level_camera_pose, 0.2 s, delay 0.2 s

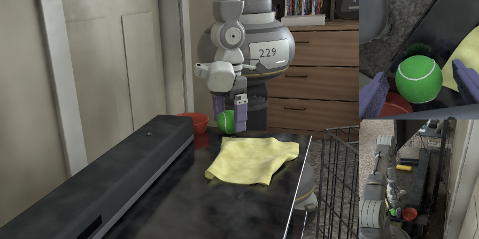R 111 316 902, 0 100 0, 41 0 -91, 94. Camera 351, -2 32 95, 100 6 0
R528579475500600500541500409094

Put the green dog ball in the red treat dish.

R528579475500600500541500409053
